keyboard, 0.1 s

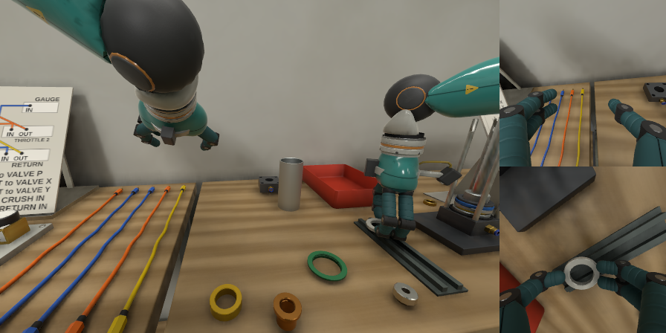R 257 222 319, 0 100 -1, -36 -1 -93, 40, tips 0 -31 130, 12 25 131, -12 26 131. L -135 63 372, -26 47 84, 96 23 17, 74, tips 0 46 146, 12 -45 147, -12 -45 146. Base. Head -9 17. Camera 239, 0 30 96, 100 0 0

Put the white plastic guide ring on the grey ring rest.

R> f1 x14
